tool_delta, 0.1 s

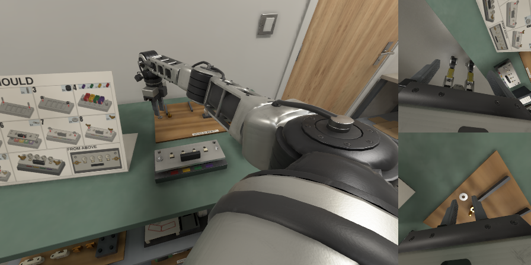R -178 362 588, 0 100 0, 29 0 96, 33. L -341 102 117, 0 100 0, 59 0 80, 110. Base. Head -53 40. Camera 407, 0 64 77, 100 0 0

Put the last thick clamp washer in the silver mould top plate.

R502499504500500500500 L500500500 B500500500
